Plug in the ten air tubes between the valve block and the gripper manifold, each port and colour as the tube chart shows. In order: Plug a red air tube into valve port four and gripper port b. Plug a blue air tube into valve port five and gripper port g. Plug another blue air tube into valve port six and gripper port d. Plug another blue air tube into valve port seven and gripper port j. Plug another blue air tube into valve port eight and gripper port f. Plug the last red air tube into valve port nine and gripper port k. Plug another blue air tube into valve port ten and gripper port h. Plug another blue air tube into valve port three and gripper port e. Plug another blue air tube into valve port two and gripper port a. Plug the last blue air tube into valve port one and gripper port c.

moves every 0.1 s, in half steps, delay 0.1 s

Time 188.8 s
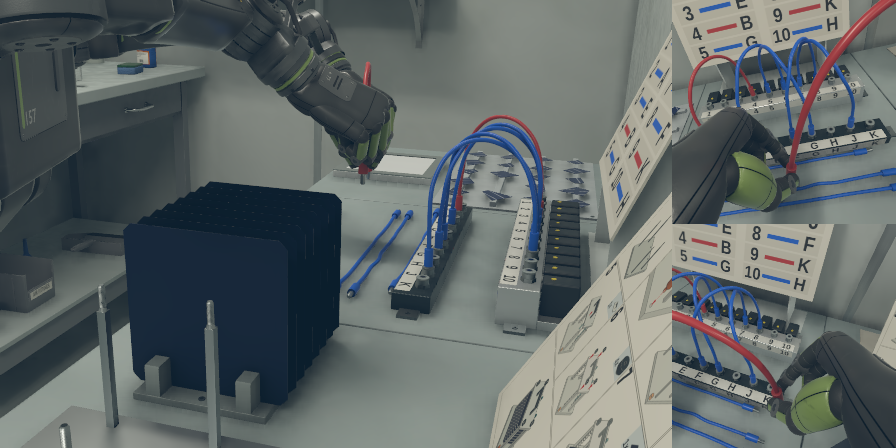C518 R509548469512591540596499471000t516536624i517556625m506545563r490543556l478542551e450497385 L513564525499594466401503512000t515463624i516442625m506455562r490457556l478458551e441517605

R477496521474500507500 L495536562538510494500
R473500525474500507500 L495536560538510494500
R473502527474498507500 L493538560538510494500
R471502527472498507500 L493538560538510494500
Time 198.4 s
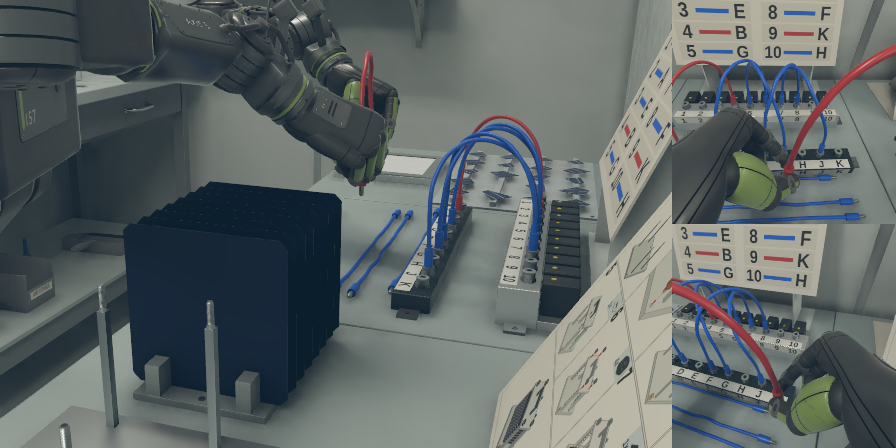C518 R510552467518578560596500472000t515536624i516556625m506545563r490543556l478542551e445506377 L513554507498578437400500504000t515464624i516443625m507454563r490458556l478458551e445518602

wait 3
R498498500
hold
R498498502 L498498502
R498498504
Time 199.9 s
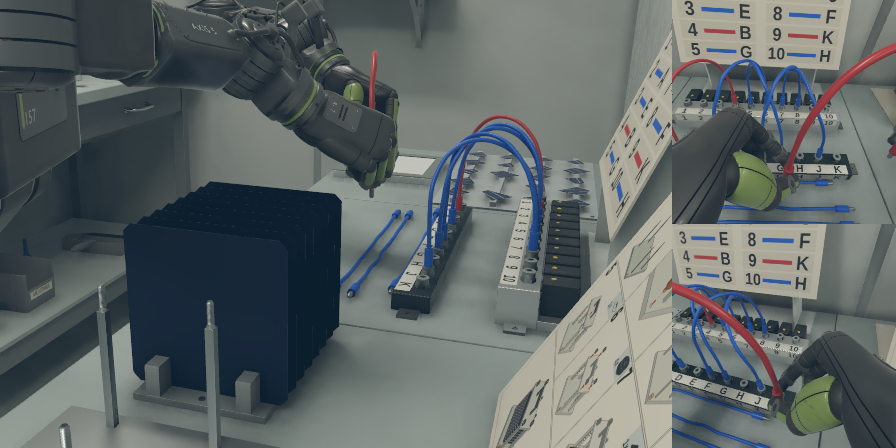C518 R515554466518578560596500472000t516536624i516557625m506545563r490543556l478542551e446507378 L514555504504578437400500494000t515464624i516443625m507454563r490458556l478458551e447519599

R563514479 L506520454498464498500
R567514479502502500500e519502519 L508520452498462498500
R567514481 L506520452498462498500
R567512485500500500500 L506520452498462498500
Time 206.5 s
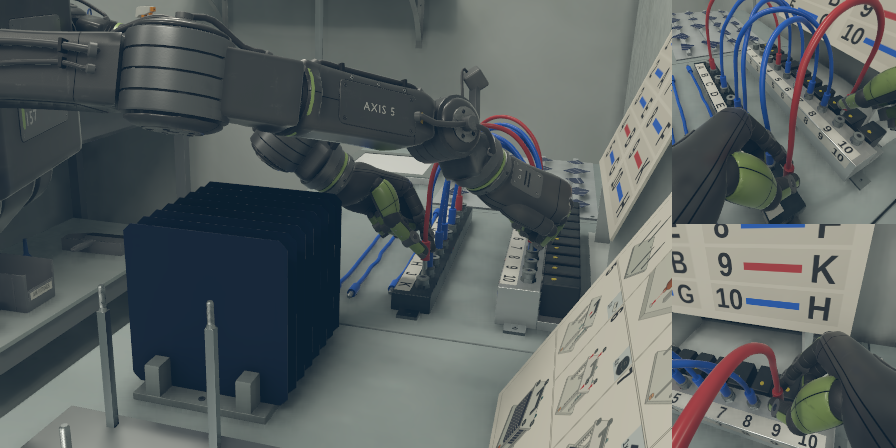C518 R564570470518577562596501471000t516536624i516557625m506545563r490543556l478542551e467519408 L529578471556575465447500415000t515464624i516443625m507454563r490458556l478458551e468537539

R498502502494500502500 L496502500502500504500e502490492
R498508504490500502500 L496506500504500508500e501490488
R496510504 L498508500502500506500
R496510502 L498510502
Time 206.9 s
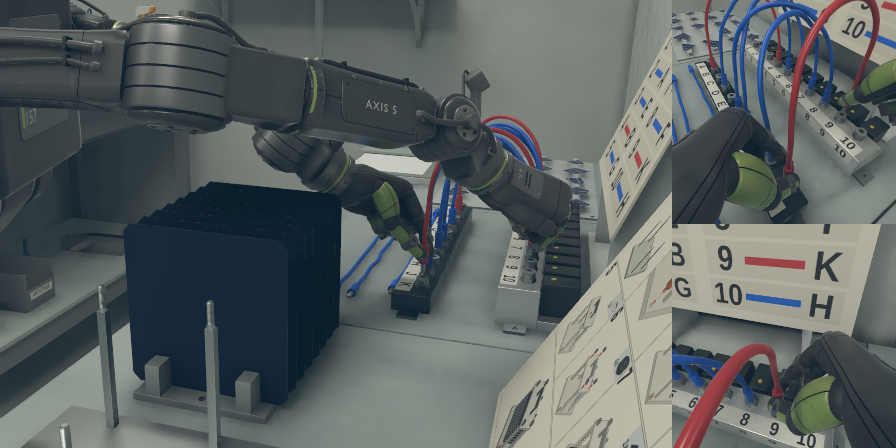C518 R564572470517579558596501471000t516536624i516557625m506545563r490543556l478542551e468519410 L529579471553578467448500415000t515464624i516443625m507454563r490458556l478458551e468536538

R496508502 L498508502
R496506504 L498506502
hold
R496502502
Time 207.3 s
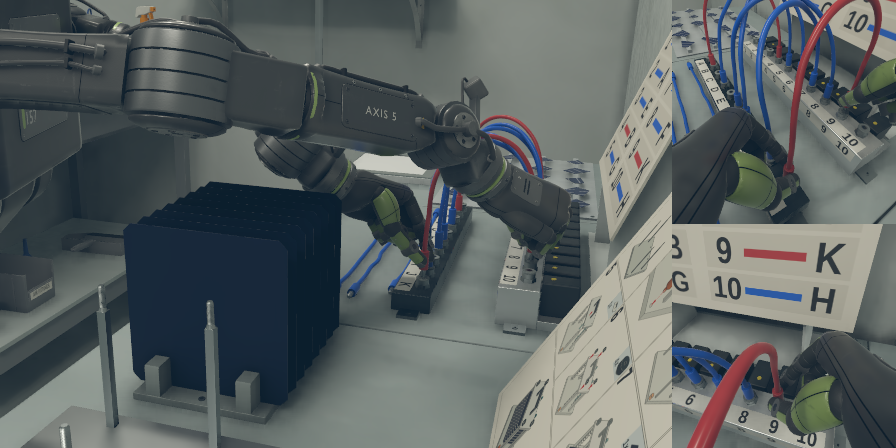C518 R564574470517579558596501471000t516536624i516557625m506545563r490543556l478542551e468520410 L529581471554578467448499415000t515464624i516443625m507454563r490458556l478458551e468537538

hold
hold
hold
hold
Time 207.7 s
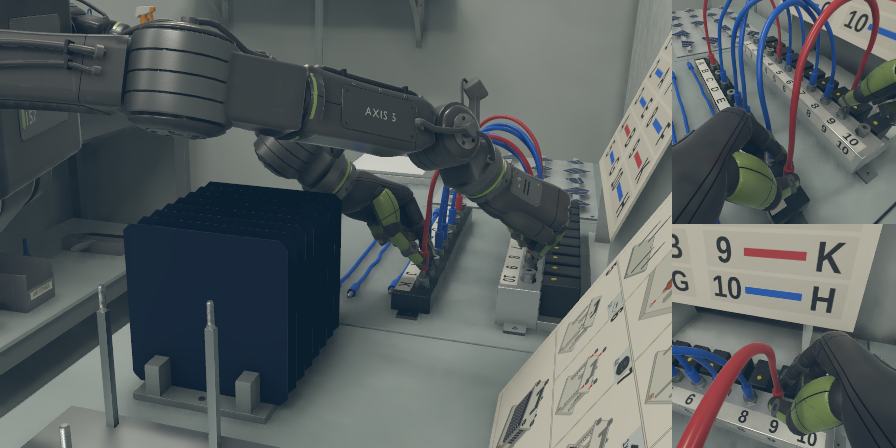C518 R564574470517579558596501471000t516536624i516557625m506545563r490543556l478542551e468520410 L529581471553578467448499415000t515464624i516443625m507454563r490458556l478458551e468537538

L498500500
hold
hold
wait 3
R496502502t503524490i504476489 L496502500t503475489i505525488m500501500r500499500l501500501
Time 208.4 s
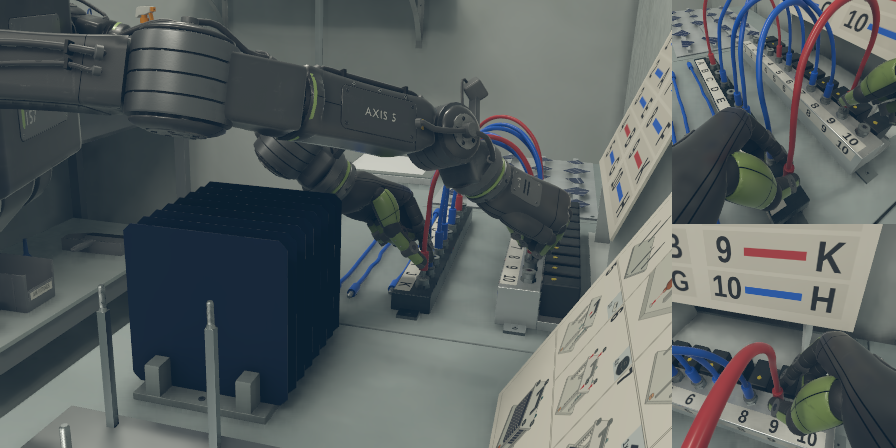C518 R564574470517579558596501471000t516536624i516557625m506545563r490543556l478542551e468520410 L529581471553578467448499415000t515464624i516443625m507454563r490458556l478458551e468537537

R496504502t504532484i506468482 L496504500t504467484i507533482
R496508502t504532483 L496508500t504467483i507533481
R496510502t504533483i506467481 L498510500t504467483
R496512502i506466481 L498512500i507534481e496518498
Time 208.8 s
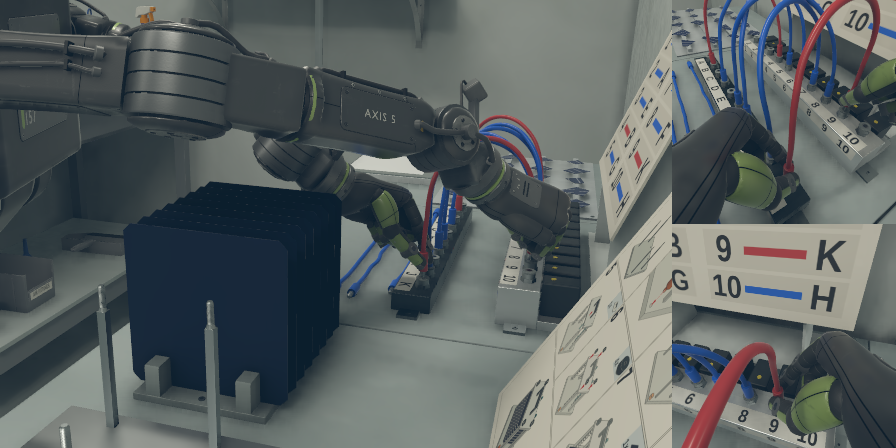C518 R564575470517579559596501471000t515538623i517557625m506545563r490543556l478542551e468520411 L529582470554577467448500415000t515462624i516443625m507455563r490457556l479458551e468538537

R496514502498500502500 L498510500e494524498
R496512502 L498510502500500502500e494522498
L498510502
L498510500
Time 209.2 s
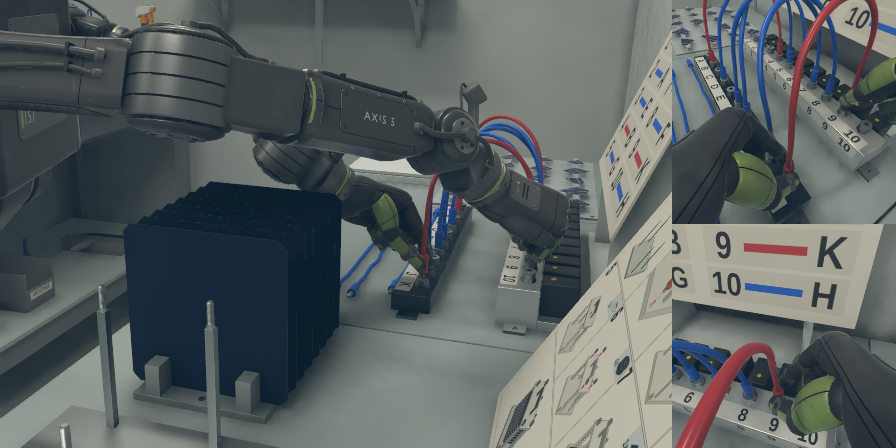C518 R564575470517579558596501471000t516538623i517557625m506545563r490543556l478542551e468521411 L529583471554577466448499415000t516462624i516443625m507455563r490457556l479458551e467541537

hold
hold
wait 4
Rt505532484
R496512500 L498510500
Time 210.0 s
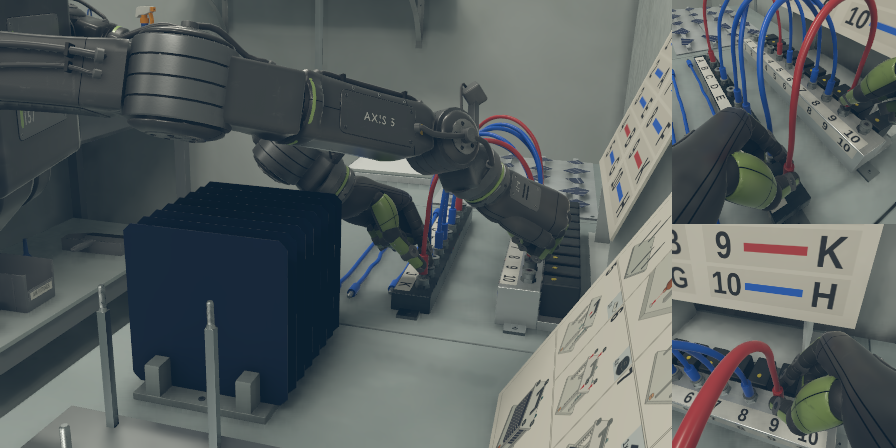C518 R564575470517579558596501471000t516538623i517557625m506545563r490543556l478542551e468521411 L529583470554577467448500415000t516462624i516443625m507455563r490457556l479458551e467541537

R494514500 L498512500
R494518500 L498516500
R494522500 L496520500
R494528502 L496524500
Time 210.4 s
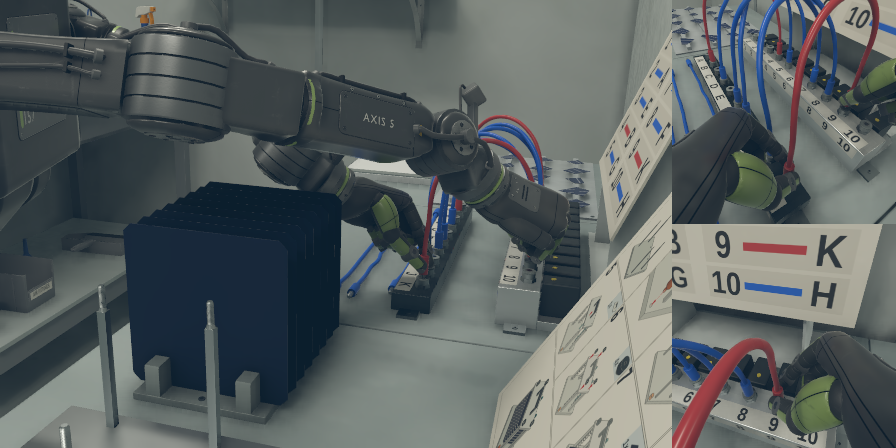C518 R564575470517579559596500471000t516538623i517557625m506545563r490543556l478542551e468521411 L529583470554577466448500415000t516462623i516443625m507455563r490457556l479458551e467542537

R494532502 L496526500
R494532500 L498522500
R494528500 L498522500
R496524502 L498518500
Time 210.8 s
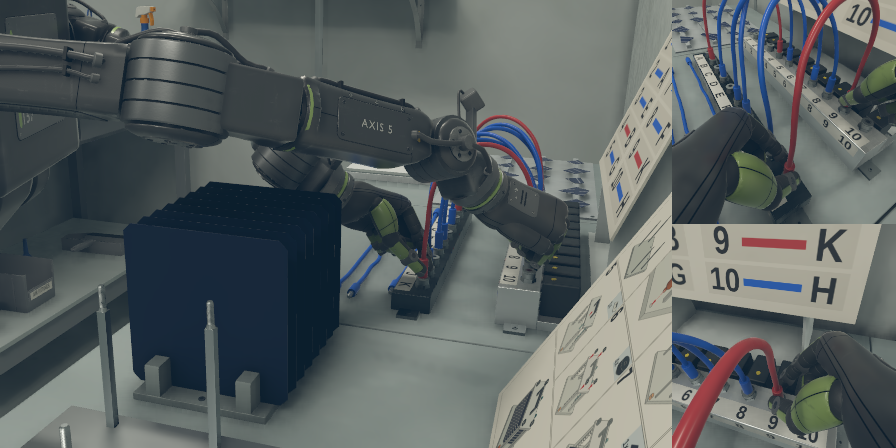C518 R564577470518579559596500471000t517538623i517557625m506545563r490543556l478542551e468522411 L529584470555577466448500415000t517462624i517443625m507455563r490457556l479458551e467542537

R496518502 L498514500
R496514502 L498508500
R496510502 L498504500
hold
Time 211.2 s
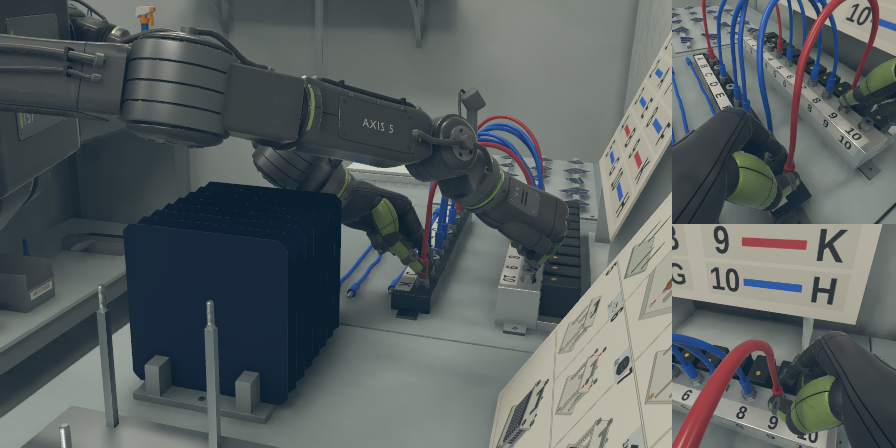C518 R564576470517579559596501471000t516538623i517557625m506545563r490543556l478542551e468522411 L529584470554577467448500415000t516462624i516443625m507455563r490457556l479458551e467542537

hold
R496504500 L498500500
R496500500e500492502 L498496500
R496494502 L498492502
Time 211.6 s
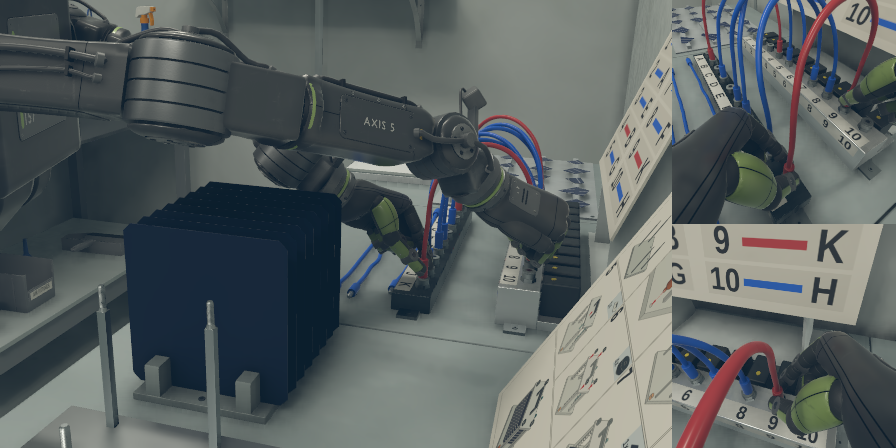C518 R564576470517580558596501471000t516537623i517557625m506545563r490543556l478542551e468521411 L529584470553578467448499415000t516462624i516443625m507455563r490457556l479458551e467542537

R496490502 L496488502
R496490500
hold
hold
